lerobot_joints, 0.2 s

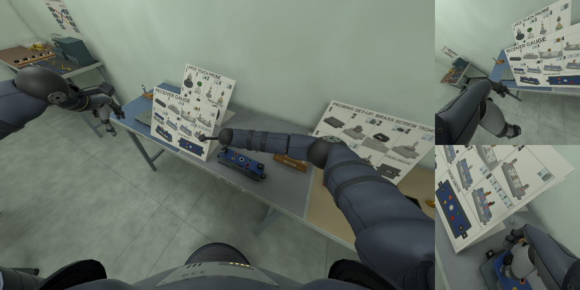R joints 69 17 -95 81 34 -65 80, 610 -26 81, 0 0 -100, 100 -1 0, 38, tips 7 16 124, 24 69 125, 6 69 125, -10 40 66, -21 39 60. L joints 79 75 -67 116 65 -78 51, 518 357 333, 0 0 -100, -99 -17 0, 73, tips 15 -3 125, 24 -91 126, 6 -91 126, -10 -40 66, -21 -39 59. Torso joints 822. Base. Head 0 50. Camera 127 -2 679, 64 0 -76, 0 -100 0
{"right_j1.pos": 69.3, "right_j2.pos": 17.4, "right_j3.pos": -95.2, "right_j4.pos": 80.8, "right_j5.pos": 34.2, "right_j6.pos": -65.3, "right_j7.pos": 79.8, "right_grip.pos": 40, "right_thumb_x.pos": 6.6, "right_thumb_y.pos": 16.0, "right_thumb_z.pos": 124.2, "right_index_x.pos": 23.5, "right_index_y.pos": 69.0, "right_index_z.pos": 125.2, "right_middle_x.pos": 6.4, "right_middle_y.pos": 69.2, "right_middle_z.pos": 125.5, "right_ring_x.pos": -10.2, "right_ring_y.pos": 40.1, "right_ring_z.pos": 65.9, "right_little_x.pos": -21.1, "right_little_y.pos": 39.3, "right_little_z.pos": 59.5, "left_j1.pos": 78.7, "left_j2.pos": 75.2, "left_j3.pos": -66.6, "left_j4.pos": 116.4, "left_j5.pos": 64.8, "left_j6.pos": -78.4, "left_j7.pos": 50.6, "left_grip.pos": 76, "left_thumb_x.pos": 14.8, "left_thumb_y.pos": -2.8, "left_thumb_z.pos": 124.7, "left_index_x.pos": 24.2, "left_index_y.pos": -91.0, "left_index_z.pos": 125.7, "left_middle_x.pos": 6.4, "left_middle_y.pos": -90.9, "left_middle_z.pos": 125.9, "left_ring_x.pos": -9.7, "left_ring_y.pos": -39.9, "left_ring_z.pos": 65.9, "left_little_x.pos": -21.1, "left_little_y.pos": -39.0, "left_little_z.pos": 59.4, "t1.pos": 822.1, "forward.pos": 0.0, "left.pos": 0.0, "turn_left.pos": 0.0, "pan.pos": 0.0, "tilt.pos": 49.9}

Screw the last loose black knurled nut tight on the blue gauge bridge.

{"right_j1.pos": 68.2, "right_j2.pos": 20.5, "right_j3.pos": -95.2, "right_j4.pos": 87.4, "right_j5.pos": 31.6, "right_j6.pos": -68.0, "right_j7.pos": 82.9, "right_grip.pos": 30, "right_thumb_x.pos": 16.8, "right_thumb_y.pos": 25.8, "right_thumb_z.pos": 124.5, "right_index_x.pos": 23.3, "right_index_y.pos": 69.6, "right_index_z.pos": 125.6, "right_middle_x.pos": 6.3, "right_middle_y.pos": 68.7, "right_middle_z.pos": 124.7, "right_ring_x.pos": -10.2, "right_ring_y.pos": 40.1, "right_ring_z.pos": 65.7, "right_little_x.pos": -21.3, "right_little_y.pos": 39.4, "right_little_z.pos": 59.3, "left_j1.pos": 78.9, "left_j2.pos": 75.1, "left_j3.pos": -66.4, "left_j4.pos": 116.8, "left_j5.pos": 64.8, "left_j6.pos": -79.0, "left_j7.pos": 50.9, "left_grip.pos": 76, "left_thumb_x.pos": 14.9, "left_thumb_y.pos": -3.0, "left_thumb_z.pos": 124.7, "left_index_x.pos": 24.1, "left_index_y.pos": -91.8, "left_index_z.pos": 125.7, "left_middle_x.pos": 6.3, "left_middle_y.pos": -91.7, "left_middle_z.pos": 125.9, "left_ring_x.pos": -9.8, "left_ring_y.pos": -39.8, "left_ring_z.pos": 66.0, "left_little_x.pos": -20.9, "left_little_y.pos": -39.0, "left_little_z.pos": 59.4, "t1.pos": 822.1, "forward.pos": 0.1, "left.pos": 0.0, "turn_left.pos": 0.1, "pan.pos": 0.0, "tilt.pos": 49.9}
